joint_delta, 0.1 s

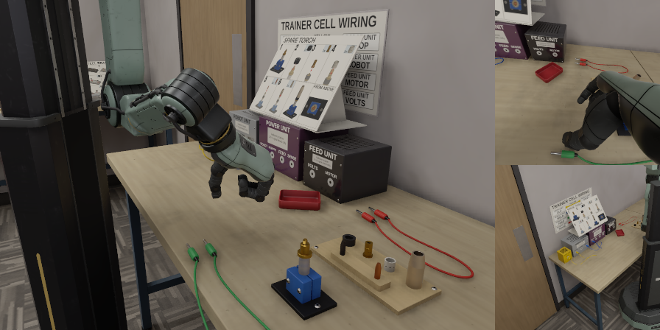R joints 50 -12 117 39 -110 -45, 323 -86 130, -26 37 -89, 94 30 -14, 47, tips 19 11 148, 20 101 149, 8 52 89, -13 48 80. Torso joints 831. Base. Camera 424 -794 430, -11 94 -32, 99 11 -1

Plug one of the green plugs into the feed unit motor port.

R519509468462488431501t500500500i500500500m500500500r500500500 B500500500
